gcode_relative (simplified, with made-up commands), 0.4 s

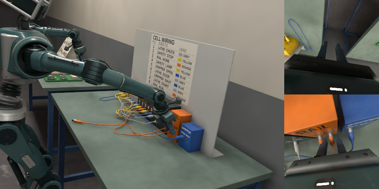R 613 -501 60, 50 -1 -87, -2 -100 0, 28. L 434 379 195, 32 -1 -95, 1 100 0, 28. Base. Camera -94 -1411 572, 48 83 -29, 88 -47 11

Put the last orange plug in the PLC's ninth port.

T1 G91 G1 X-17.2 Y7.0 Z33.2 A0.0 B0.0 C7.0 S28.3
